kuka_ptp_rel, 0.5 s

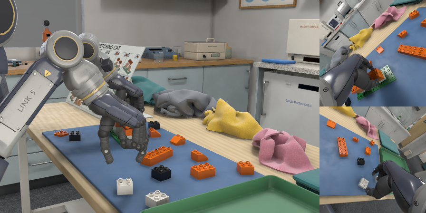R joints -35 -5 22 142 -18 -105 24, 333 -208 84, 0 0 -100, 93 -36 0, 27, tips 15 18 124, 15 76 125, 6 44 75, -10 40 66, -22 39 60. L joints 4 25 -30 110 0 -96 20, 479 72 75, 0 0 -100, -99 12 0, 16, tips 15 -25 124, 15 -67 126, 6 -45 62, -10 -42 56, -22 -42 51. Torso joints 534. Base. Camera 44 -829 338, 50 84 -22, 86 -51 2

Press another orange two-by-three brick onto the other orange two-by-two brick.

R: PTP_REL {A1 0.04, A2 0.15, A3 0.05, A4 -0.12, A5 0.02, A6 -0.02, A7 -0.11}
R: GRIP(27.6)
L: PTP_REL {A1 -0.06, A2 -0.35, A3 -0.10, A4 -0.60, A5 -0.21, A6 0.85, A7 0.08}
L: GRIP(1.2)
L: SET_thumb({thumb_x -1.1, thumb_y 5.2, thumb_z 1.4})
L: SET_index({index_x -0.7, index_y -5.6, index_z 2.1})
